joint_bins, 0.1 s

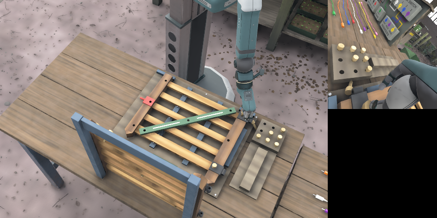R joints 36 51 107 -15 0, 529 -323 103, 0 0 -100, 81 -59 0, 15, tips 15 26 125, 15 68 125, 6 43 74. Torso joints 797. Base. Camera 846 -1114 1397, -38 37 -85, 70 72 0

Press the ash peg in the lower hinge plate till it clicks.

128 132 126 127 128 39 128 128 128 128 128 128 128 128 128 128 128 128 128
